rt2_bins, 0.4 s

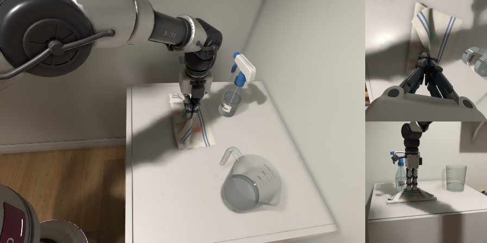R 603 334 938, 4 0 -100, 100 3 4, 2. Camera 451 -98 1470, 18 57 -80, 98 -15 11

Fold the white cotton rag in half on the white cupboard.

0 157 129 111 128 114 128 249
